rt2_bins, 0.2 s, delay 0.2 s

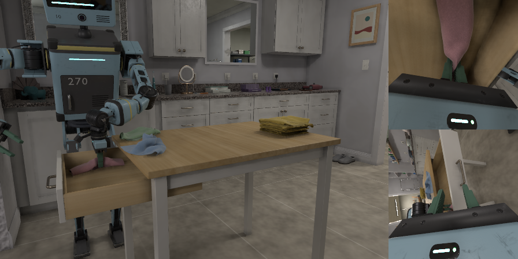R 524 -307 791, 58 67 -47, 0 -57 -82, 44. L 455 -14 663, -13 0 -99, -99 -1 13, 7. Base. Camera 1630 -150 1017, -87 45 -18, 46 89 -1

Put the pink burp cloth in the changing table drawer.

0 128 128 128 128 128 128 153 128 128 128 127 125 128 198 128 128 128
